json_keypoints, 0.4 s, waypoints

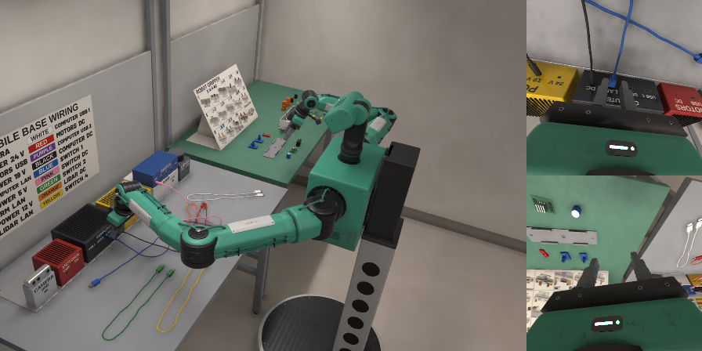R 435 -466 174, 39 13 -91, -32 95 0, 60. L 749 411 78, 33 1 -94, -1 100 1, 22. Base. Camera -149 1436 1178, 28 -80 -53, -92 -39 9
{"right": {"points": [388.7, -481.5, 283.3, 448.2, -503.6, 173.8, 422.2, -427.6, 173.8]}, "left": {"points": [708.4, 409.6, 191.6, 748.5, 431.9, 78.6, 748.8, 389.7, 78.3]}, "base": [0.0, 0.0, 0.000]}

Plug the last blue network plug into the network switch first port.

{"right": {"points": [389.0, -481.2, 283.7, 448.5, -503.4, 174.2, 422.5, -427.4, 174.2]}, "left": {"points": [690.0, 439.8, 196.9, 717.6, 477.5, 83.7, 735.4, 431.6, 83.4]}}
